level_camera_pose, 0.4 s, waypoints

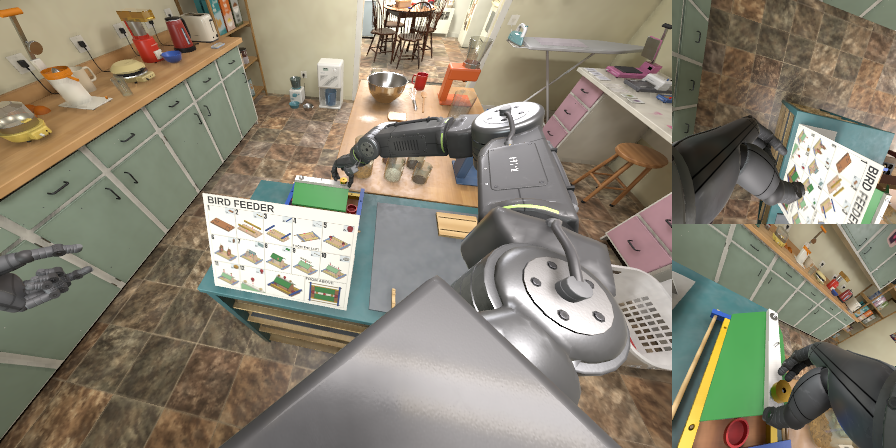R 25 515 589, 2 100 -1, -74 2 67, 42, tips 13 12 105, 20 67 105, 5 67 106, -8 34 56, -18 33 50. L -424 328 178, 60 40 69, 32 -91 25, 25, tips 13 -13 105, 13 -66 106, 6 -37 62, -8 -34 56, -18 -33 50. Base. Head -35 52. Camera 683, 0 79 61, 100 0 0
R506629397502600499426502567042t500500500i500500500m500500500r500500500l500500500 L394582294560540569532409525025t500500500i500500500m500500500r500500500l500500500 B500500500 E500500

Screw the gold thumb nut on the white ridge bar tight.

R507628397500600500400500503042m500501500l501500500 L394582295560540569532409525025r500500499 E501500
